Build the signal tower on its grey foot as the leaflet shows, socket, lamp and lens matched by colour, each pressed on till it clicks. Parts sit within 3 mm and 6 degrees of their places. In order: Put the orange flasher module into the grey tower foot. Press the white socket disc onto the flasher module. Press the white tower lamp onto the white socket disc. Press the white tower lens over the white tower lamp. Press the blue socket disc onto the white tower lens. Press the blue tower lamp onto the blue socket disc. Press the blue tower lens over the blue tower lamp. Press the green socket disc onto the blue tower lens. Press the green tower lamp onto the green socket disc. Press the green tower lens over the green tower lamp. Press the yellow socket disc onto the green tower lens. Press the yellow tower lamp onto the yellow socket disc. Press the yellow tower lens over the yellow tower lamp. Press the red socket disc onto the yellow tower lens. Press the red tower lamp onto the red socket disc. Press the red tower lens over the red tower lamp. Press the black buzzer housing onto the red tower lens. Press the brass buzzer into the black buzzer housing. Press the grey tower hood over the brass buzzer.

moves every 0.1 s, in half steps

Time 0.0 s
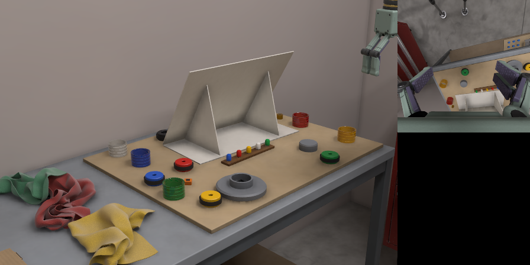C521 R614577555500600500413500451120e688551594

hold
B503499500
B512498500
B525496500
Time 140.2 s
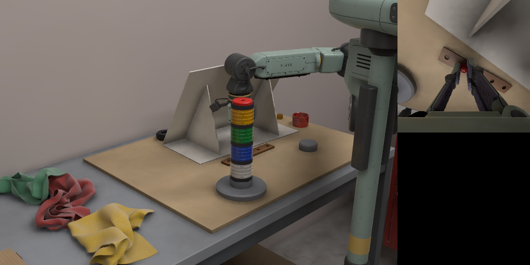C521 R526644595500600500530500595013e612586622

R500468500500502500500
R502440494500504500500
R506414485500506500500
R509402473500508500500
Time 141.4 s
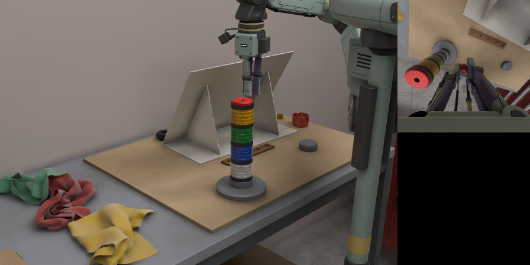C521 R530590568500600501548499588013e606553613

R487436410498510499500e437458479
R481450408500510500500e412482488
R472470413500508500500e403492489
R472492430498506499500e414504493
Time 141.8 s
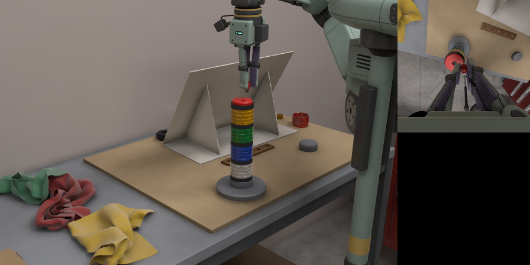C521 R527581551500600501553499585013e590547609

R480512458e441516502
R490518483
hold
hold
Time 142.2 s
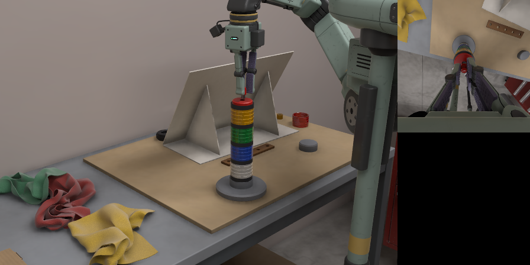C521 R524583545500600500554500584013e582549609

hold
hold
R497506501
R497514501
R497518501
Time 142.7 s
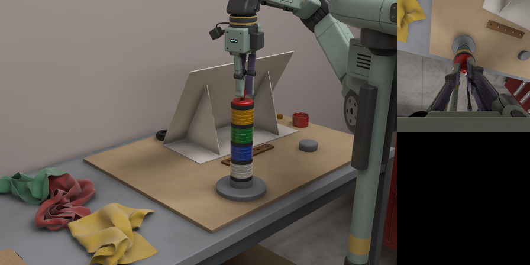C521 R524585545500600500554500584013e582549609

R499516502
R500512500
R500514500
hold
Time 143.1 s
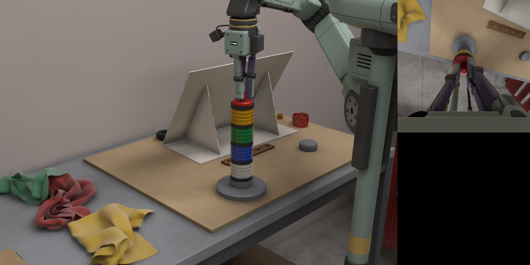C521 R524586545500600500554500584013e582550609

R499512502500500500500
R500506500
R500498500
R500496500
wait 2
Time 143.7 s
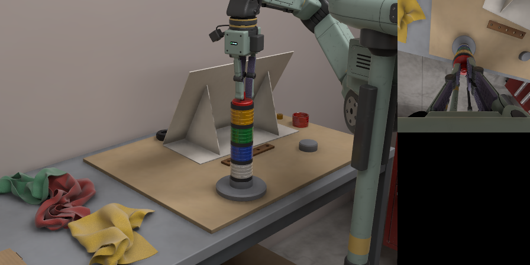C521 R524586545500600500554500584013e582550609

R500498500500500500540
R500500500500500500540
R500500500500500500540
R500496500500500500540
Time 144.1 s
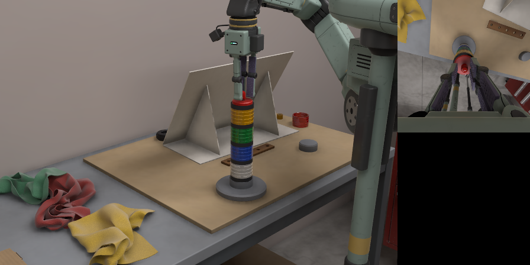C521 R524586545500600500554500584031e582550609

R503480503500500500540
R511464511500500500535
R530466534501500503500
R550476559e557528523
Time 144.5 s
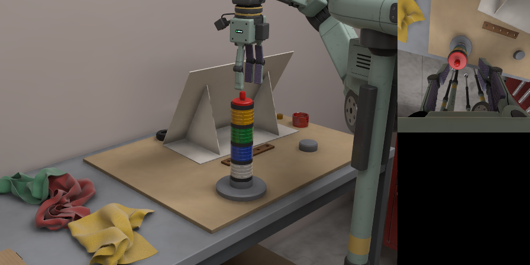C521 R527580548499600500554500584062e586549610

R562490577501500503500e572546531
R564502582e594538523
R563510584504500501500e622514502
R561514583504500501500e627512491
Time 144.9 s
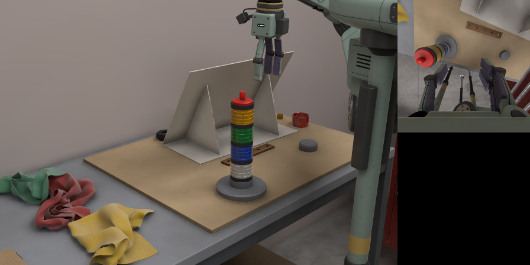C521 R540579566497600501554501584070e608556614

R561516585504500501500e625512479
R558518586504500501500e626506465
R556518585503500503500e618504455
R555518587503502503500e603508453
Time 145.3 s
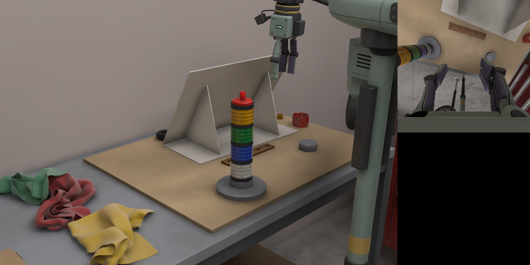C521 R553583585494600503554501584070e635559608

R553520588503502503500e587514455
R550522589503500503500e576512455
R548522590506500502500e566504453
R549524591506500502500e553508459
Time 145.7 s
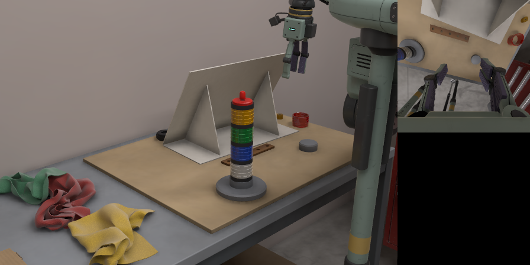C521 R564588605492600505554501584070e652562599

R547526592505500504500e542520472
R542526593e532508474
R539528591503500503500e523508481
R538528593505500504500
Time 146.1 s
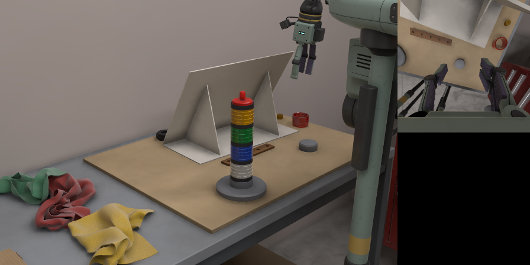C521 R573594625489599506554501584070e660565593

R535532594505502504500
R533538595506502502500
R529542594506500502500
R525548592503500503500
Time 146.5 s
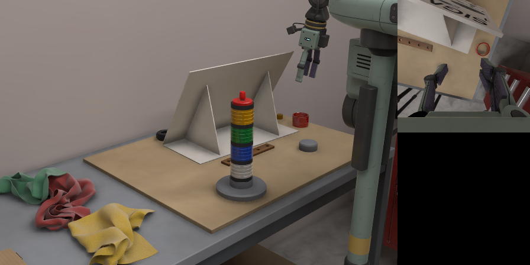C521 R581602645486599508554500584070e661572595

R519556585503500503500
R515566580506500502500
R511578569
R505586552503500503500
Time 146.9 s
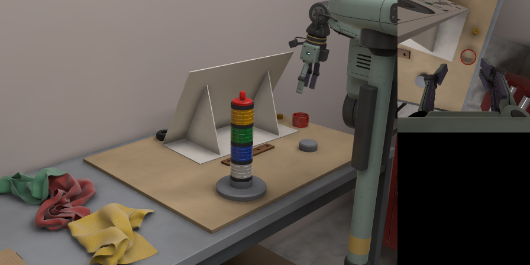C521 R585616662484598510554500584070e660581599

R500590532
R498582516504502501500
R498562506
R497540501502500501500
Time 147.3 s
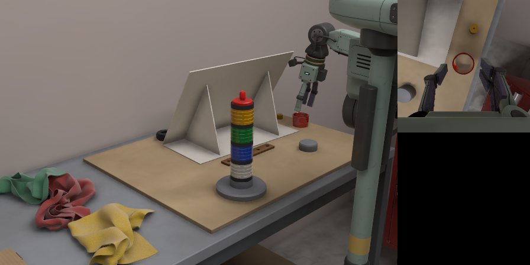C521 R585634667483598511554500584070e661590599

R498520499
hold
hold
hold
R497522501500500500494
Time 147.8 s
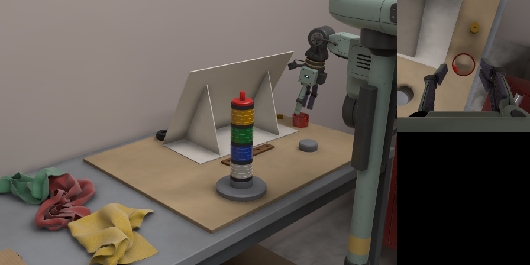C521 R585635667482598511554500584070e661592599

R496544500
R497542501
R500526500
R501512498
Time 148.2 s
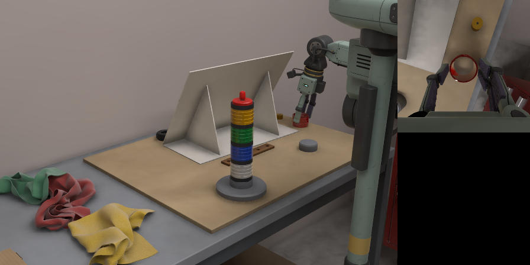C521 R585643667482598511554500584064e661595599

hold
hold
hold
R500500500500500500481
hold
